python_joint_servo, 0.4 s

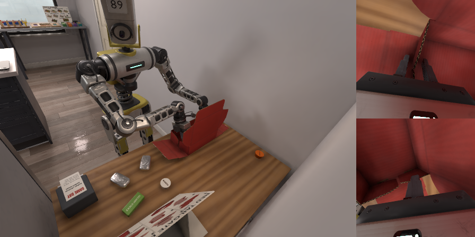R joints 54 2 -81 87 29 -94 -1, 441 53 885, 41 -7 -91, 90 -16 41, 0. L joints 1 30 -6 101 30 -68 1, 460 308 822, 49 -8 -87, -17 -99 0, 34. Torso joints 484. Base. Camera 806 -519 1567, -47 63 -61, 76 65 8
right.servo_j([0.947, 0.038, -1.417, 1.514, 0.513, -1.633, -0.023])
right.gripper.move(0.000)
left.servo_j([0.018, 0.528, -0.105, 1.767, 0.523, -1.184, 0.018])
left.gripper.move(0.034)
torso.move(0.484)
base.move(0.000, 0.000, 0.000)

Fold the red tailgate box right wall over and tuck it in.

right.servo_j([0.938, 0.041, -1.423, 1.495, 0.509, -1.613, -0.026])
left.servo_j([0.023, 0.525, -0.109, 1.755, 0.521, -1.176, 0.015])
left.gripper.move(0.000)
